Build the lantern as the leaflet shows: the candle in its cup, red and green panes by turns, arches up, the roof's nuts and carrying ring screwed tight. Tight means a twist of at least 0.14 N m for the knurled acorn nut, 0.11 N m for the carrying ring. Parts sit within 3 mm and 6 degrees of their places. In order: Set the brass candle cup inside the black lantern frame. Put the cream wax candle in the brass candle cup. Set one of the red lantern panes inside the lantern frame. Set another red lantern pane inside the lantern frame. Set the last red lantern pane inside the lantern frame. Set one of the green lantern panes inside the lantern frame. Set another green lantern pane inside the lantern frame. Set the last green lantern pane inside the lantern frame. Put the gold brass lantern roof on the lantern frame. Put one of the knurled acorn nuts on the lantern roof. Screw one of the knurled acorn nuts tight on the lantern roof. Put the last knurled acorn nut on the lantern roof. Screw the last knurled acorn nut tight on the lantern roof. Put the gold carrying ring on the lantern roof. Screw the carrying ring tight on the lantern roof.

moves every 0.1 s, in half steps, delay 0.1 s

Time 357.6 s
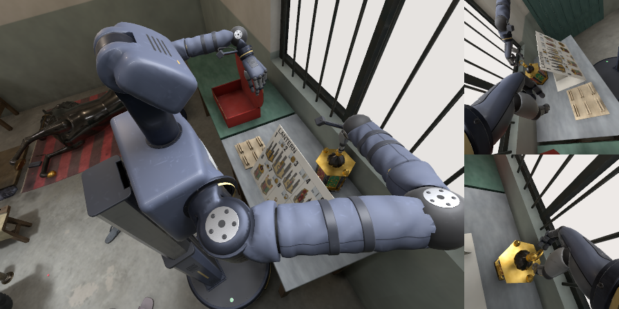C552 R577672382500600499542501591039t515520624i524574625m506575625r490540566l479539560e564596285 L502654450504600494448507585007t516469625i515438626m506456575r490460566l478461560e413610466

R504500502502440501500
R502500501500438500500e503558493
R501500498500434500500e503580499 Le498502499
R501500498502432501500t500503500i500498500m500498500e499586511
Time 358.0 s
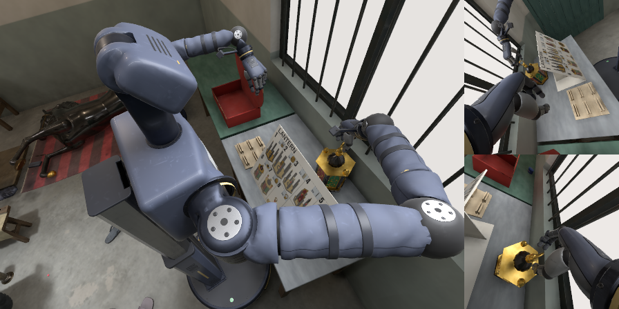C552 R577671383500600499504501600039t515520624i524574625m506575625r490540566l479539560e565603283 L502654450504600494448507585007t516469625i515438626m506456575r490460566l478461560e413610466

R502500501502418501500t500504500i500496500m500496500e495580539
R500502500500406500500
R497502501500430500500t500504500i500496500m500496500
R497500501500470500500i500496500m500496500
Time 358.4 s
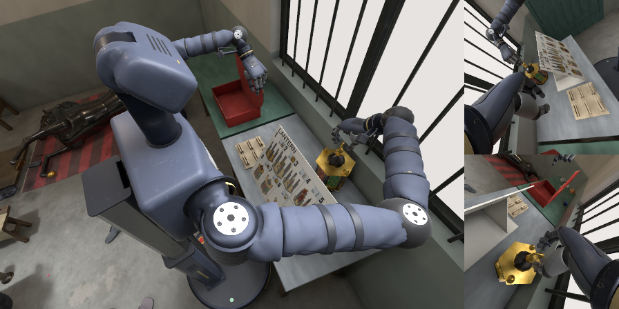C552 R578672382500600500448500585033t515523624i524571625m506571625r490540566l479539560e564619291 L502654450504600494448507585007t516469625i515438626m506456575r490460566l478461560e413610466

Rt500503500m500496500
R501498498501502498500t500503500i500496500m500496500
R501500498499532497500t500503500i500496500m500496500
R502500501498570499500t500503500i500496500m500496500
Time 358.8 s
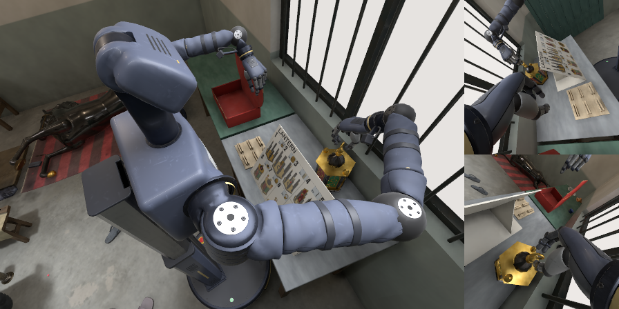C552 R577672383500600500439500580024t515527624i524565625m506566625r490540566l479539560e564619294 L502654450504600494448507585007t516469625i515438626m506456575r490460566l478461560e413610466

R500498500500588500500t500503500i500496500m500496500e505472434
R498498499503584499500t500504500i500496500m500496500
R499498497503576499500i500496500m500501500
R501500498500574500500t500504500i500496500e499480478
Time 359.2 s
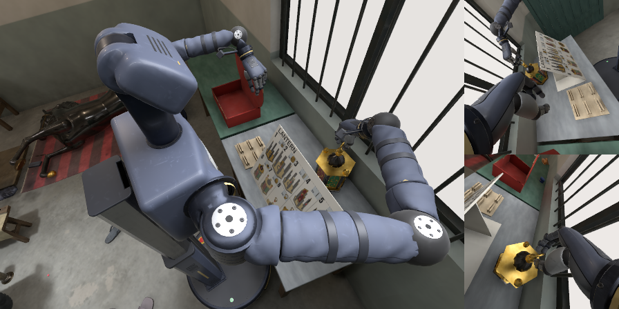C552 R577671383500600500495500600016t515531624i524560625m506564626r490540566l479539560e564615283 L502654450504600494448507585007t516469625i515438626m506456575r490460566l478461560e413611466

R501502498499574502500t500499500i500496500m500499499e498512490
R501504498500576500500i500496500m500498499e496544500
R501502498500560500500i500496500m500498499e496544509
R500502500500530500500i500495500m500498499
